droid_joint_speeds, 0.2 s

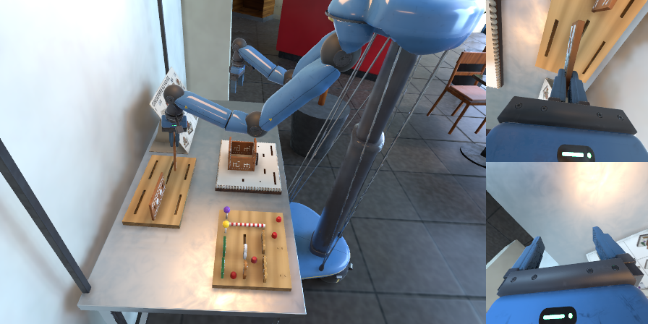R joints 4 28 87 0 -115 -4, 584 -255 184, 0 0 -100, 0 100 0, 94. L joints 12 31 78 1 -104 -68, 623 328 168, 10 0 -99, 83 56 9, 11. Torso joints 786. Base. Camera 58 1104 872, 24 -72 -65, -93 -37 7

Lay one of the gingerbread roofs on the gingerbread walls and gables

[0.00, 0.00, 0.00, 0.00, 0.00, 0.00, 0.00, -0.04, -0.35, 0.81, 0.16, -0.20, 0.74, 1.00, 0.000, 0.000, 0.000, 0.00]
